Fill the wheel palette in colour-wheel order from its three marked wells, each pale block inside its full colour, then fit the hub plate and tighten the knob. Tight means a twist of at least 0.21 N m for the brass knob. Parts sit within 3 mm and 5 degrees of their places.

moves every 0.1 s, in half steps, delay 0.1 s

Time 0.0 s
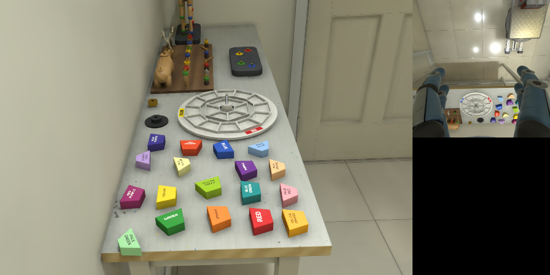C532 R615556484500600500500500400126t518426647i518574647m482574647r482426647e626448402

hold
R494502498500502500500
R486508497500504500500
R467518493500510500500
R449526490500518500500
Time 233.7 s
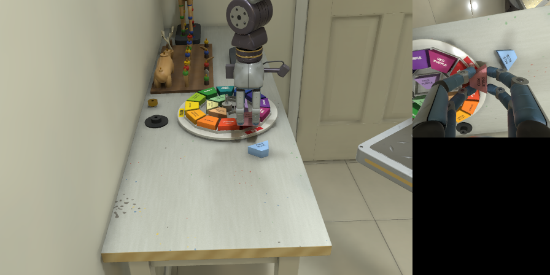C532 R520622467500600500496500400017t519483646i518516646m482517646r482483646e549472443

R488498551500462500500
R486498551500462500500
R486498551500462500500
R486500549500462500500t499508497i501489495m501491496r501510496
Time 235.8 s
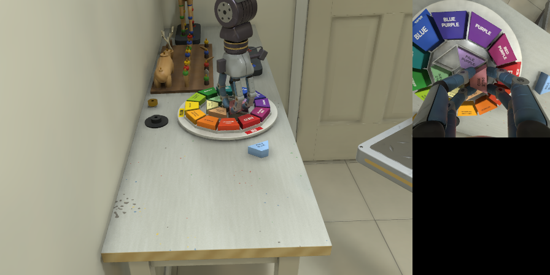C532 R514625488500600501549501413017t519483646i518516645m482517646r482484646e549481454

Ri502489496m502491497r502510496
R500502500i502489496m502491497r502510496
R500504498i502489496m502491497r502510496
R500506498i502489496m502491497r502510497
R500506498i502489496m502491497r502510497
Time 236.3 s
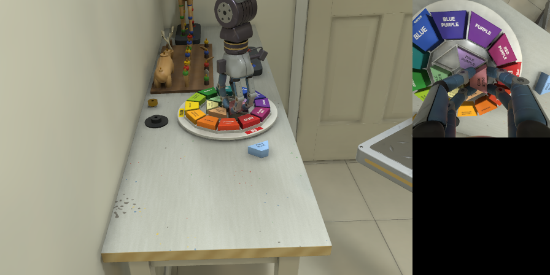C532 R514626488500600501549501413017t519483646i518516645m482517646r482484646e549482454

Ri502489496m502490496r502510496
R500502500i502489496m502491496r502510496
Ri502489496m502491497r502510496
Ri502489496m502491497r502510497
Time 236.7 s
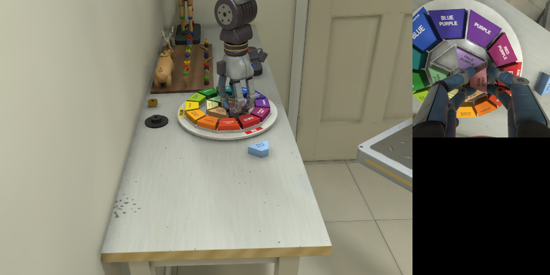C532 R514626488500600501549501413016t519483646i518516646m482517645r482484646e549482454

Ri502489496m502490497r502510497
Ri502489496m502490497r502510497
Ri502489496m502490497r502509497
Ri502489496m502490497r502509497
Rt499504499i501494498m501495498r501505498
Rt500501500i500499500m500500499r500501500
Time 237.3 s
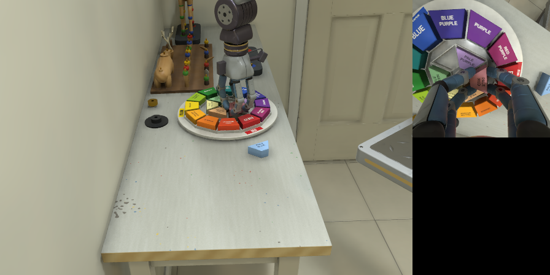C532 R514626488500600501549501413017t519483646i518516646m482517646r482484646e549482454

Rt500499500i500501500m500501500r500499500
hold
Rt500498500i500500499m500501500r500499500
Ri500501500r500498500
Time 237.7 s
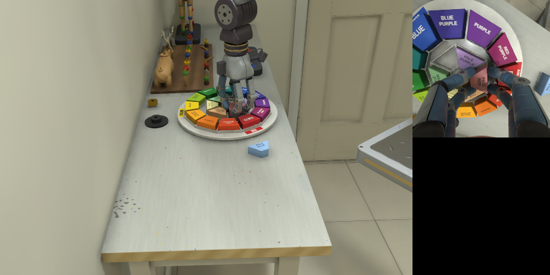C532 R514626487500600501549501413020t519482646i518518646m482519646r482483646e549482454

Rt500497500i500501500m500501500r500497500
hold
Rt499497500
hold
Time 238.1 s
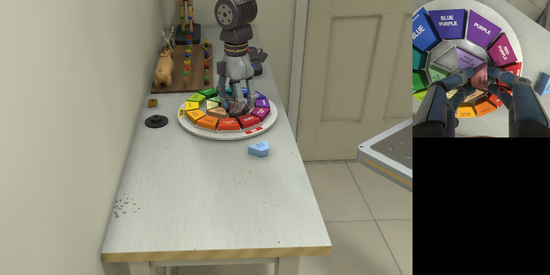C532 R514626487500600501549501413023t519480645i518519646m482520646r482481646e549482454

R500498500r500498501
R500494500
R502488500t500500501
R500484500i500501500m500501500r500499500
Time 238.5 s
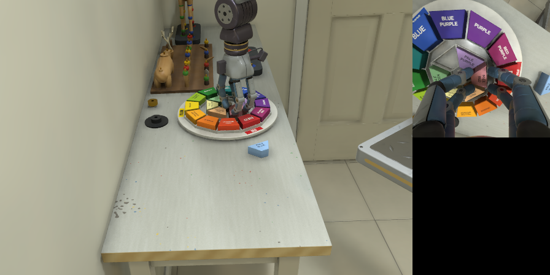C532 R514625487500600501549501413024t518479646i518519646m482520646r482479646e549481453

R500480500i500502500
R498480498m500502500r500499500
R500484498t500499500i500502500
R500492498
